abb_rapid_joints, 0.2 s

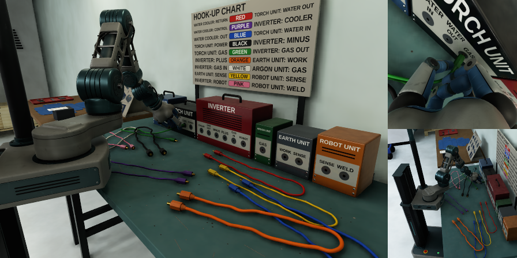R joints -42 -17 32 131 28 -15 132, 524 388 57, 64 19 -75, 28 -96 0, 5, tips 0 -8 157, -14 0 124, 0 15 157, 24 0 95. Torso joints 594. Base. Camera 138 -742 391, 37 88 -28, 92 -39 -2
MoveAbsJ [-42.1,-17.2,32.3,130.9,27.8,-14.6,132.3], vmax, fine, tool0;
g_MoveTo 4.7;
Set_thumb [0.0,-8.5,156.8];
Set_index [-14.2,0.0,124.5];
Set_middle [0.0,15.3,157.5];
Set_ring [23.5,0.0,95.4];
Set_torso [593.6];
Set_base [0.0,0.0,0.0];

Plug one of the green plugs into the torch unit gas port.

MoveAbsJ [-41.1,-17.0,32.7,129.5,27.3,-14.6,130.9], vmax, fine, tool0;
g_MoveTo 0.0;
Set_thumb [0.0,-11.3,158.7];
Set_index [-15.2,0.0,122.1];
Set_middle [0.0,6.2,153.4];
Set_ring [23.4,0.0,98.3];
Set_base [-0.1,0.0,0.0];
